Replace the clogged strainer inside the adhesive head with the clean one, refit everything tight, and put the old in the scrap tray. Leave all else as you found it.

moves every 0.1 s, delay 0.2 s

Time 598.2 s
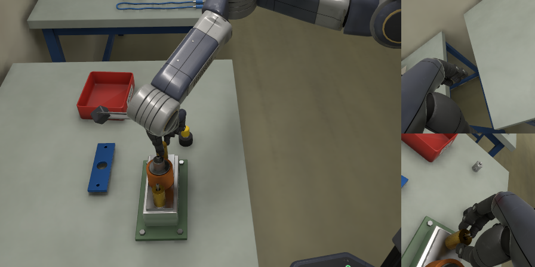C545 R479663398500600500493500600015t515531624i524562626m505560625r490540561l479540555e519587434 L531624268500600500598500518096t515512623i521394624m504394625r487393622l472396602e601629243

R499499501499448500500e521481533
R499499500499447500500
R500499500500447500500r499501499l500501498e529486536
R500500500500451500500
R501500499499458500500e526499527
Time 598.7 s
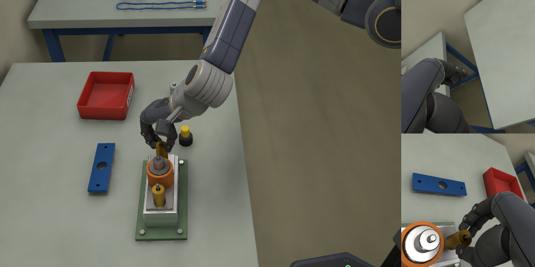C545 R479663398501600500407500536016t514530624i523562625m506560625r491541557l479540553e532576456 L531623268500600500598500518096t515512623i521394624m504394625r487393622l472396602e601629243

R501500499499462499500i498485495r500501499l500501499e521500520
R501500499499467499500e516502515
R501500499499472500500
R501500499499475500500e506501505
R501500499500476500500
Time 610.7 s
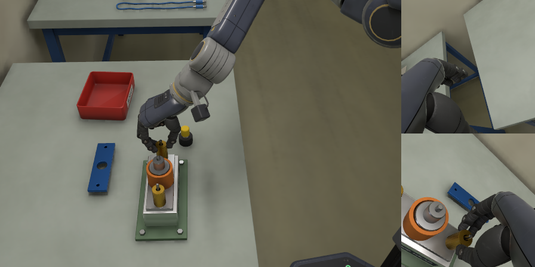C545 R479663398501600500402501480016t514530624i524561625m506560625r490542556l478541551e541574465 L531623269500600500598500518096t515512623i521394624m504394625r487393622l472396602e601629243

R502500499500476500500e507511508
R501500499500476500500
R501500499500475500500e508532511
R501500499500473500500e509551511
R501500499499471499500e505554504
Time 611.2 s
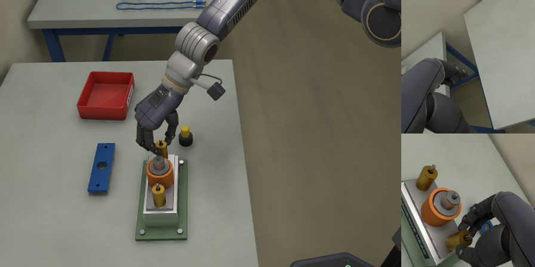C545 R479663398500600501424501435016t514529624i524560625m506560625r490542556l478541551e546582470 L531623268500600500598500518096t515512623i521394624m504394625r487393622l472396602e601629243

R501500499499470500500e501552496
R502500499500463500500e492547486
R502500499501454500500
R502500499500448500500
R502500499500447500500e460497463
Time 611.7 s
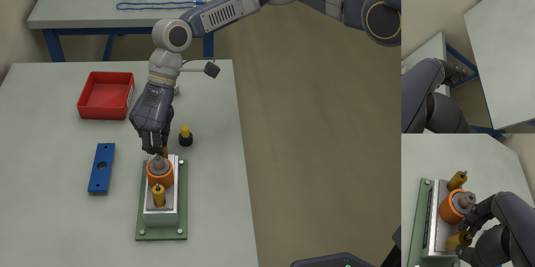C545 R479663398500600500477500403016t514529624i524560625m506560625r490542556l478541551e543607466 L531623269500600500598500518096t515512623i521394624m504394625r487393622l472396602e601629243

R502500499500447500500
R502500499501448500500t504524492i498488496m499490496r500501499e461484454
R502499499501466500500t501510497i499495498m500496498
R501499499501490500500t500499500i500501500m500501500r500499500
R502500500501517501500t499499500i500502500m501503500r500499500
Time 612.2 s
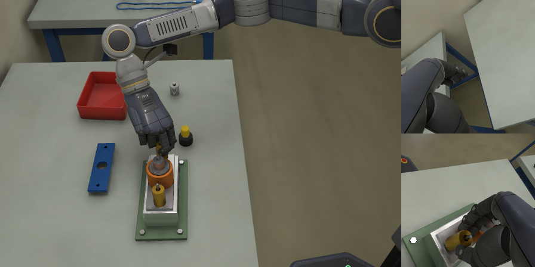C545 R479663397501600499567499426016t515529624i524560625m506559625r490542556l478541551e526603447 L531624269500600500598500518096t515512623i521394624m504394625r487393622l472396602e601629243

R501500501502540501500t499498500i500503500m500504500e525506534
R501500502501551500500t500498499i500505500m500505500
R500500501500554500500i500505500m500506500r500499502l500500502e537504538
R499500500501554501500t501499500r500499506l500499503
R500500500501551501500t501501500m500505500r500500505l501498506e529486527
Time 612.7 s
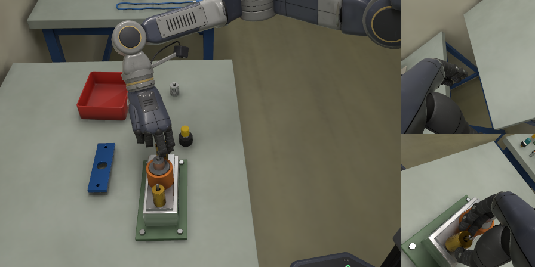C545 R479663398501600500517500401024t514525624i524564625m506563625r490541556l478541551e539605463 L532623269500600500598500518096t515512623i521394624m504394625r487393622l472396602e601629243

R500499500500544501500i499501500m500501500r500500503e518473519
R501499501500535501500t500502500r500500502l500500503
R501500501500530501500r500500502l500500502
R501500501500529500500r500500502l500500502e496464499
R501500501500528500500r500500502
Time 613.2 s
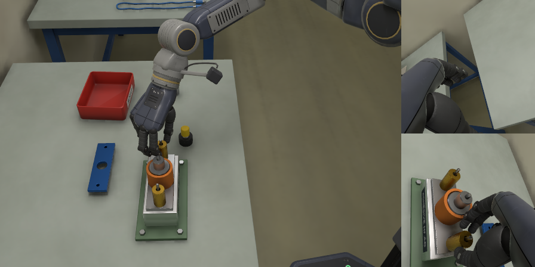C545 R479663397501600501443501418027t515525624i524567625m506568625r490541562l479539557e548596472 L531623268500600500598500518096t515512623i521394624m504394625r487393622l472396602e601629243

R501500500500528500500r500500502
R501499499500528500500r500500502l501500501
R501499500500529500500
R501500501500536501500e487518491
R500499501500544501500e478516482 Le497500499
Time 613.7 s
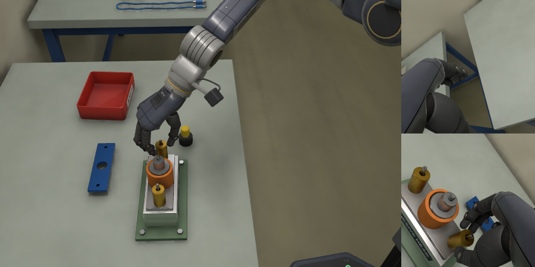C545 R479663398501600500407501464027t515526624i523567625m506568625r490541565l479539559e545587469 L531624268500600500598500518096t515512623i521394624m504394625r487393622l472396602e601629243

R500498501500549500500
R500499500501552500500e465515464
R501500500501553500500
R502500500501553500500e470516458
R502500501501554499500
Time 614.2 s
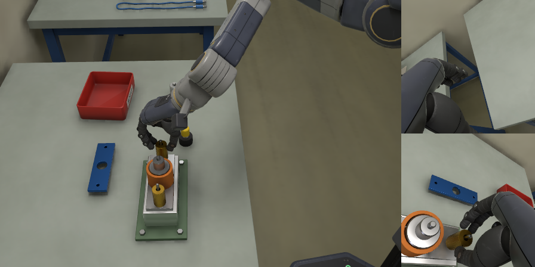C545 R479663398500600499413500550027t515526624i523567625m506568625r490541566l479539560e530596455 L531623268500600500598500518096t515512623i521394624m504394625r487393622l472396602e601629243

R503500500501554499500t500502500i500498500m500498500e476500457
R503501500501553499500t500504500i500495500m500496500e478480459
R502499500500552499500m500496500e482475462
R501498500500535499500t500499500i500495500m500496500e491481476
Ri500499500m500496500
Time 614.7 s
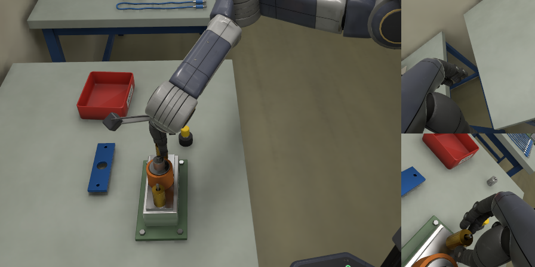C545 R479663398500600500497500600022t515527624i523564625m506565625r490541566l479539560e519593433 L531624268500600500598500518096t515512623i521394624m504394625r487393622l472396602e601629242

Rm500495500e499494497
R502500500499499500500t501509498i499495498m500497498l500500499
Rt502520495i499490497m500494497r500500497l500500497
Rt502521494i499490497m499493496
R501499500500499500500i499489497m499492497r500500497
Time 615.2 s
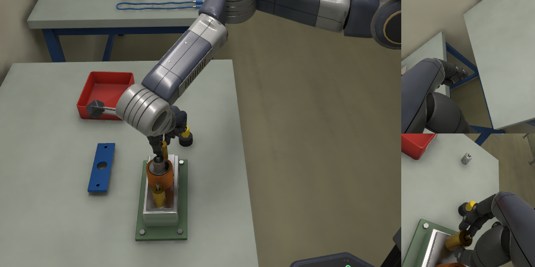C545 R480663398500600500518500598019t515528624i523562625m506561625r490541566l479539559e518590431 L531623268500600500598500518096t515512623i521394624m504394625r487393622l472396602e601629243

R501499501500482500500r500500497l501500498
R500499502500460500500i498488496l501501498e506486517
R500499502500449500500r500500497l501501498
R500499501500447500500t503521493i497487495m500491496r500500497l500500498e514479529
R499499501499447500500t503524491i497486495m500490495l500500498
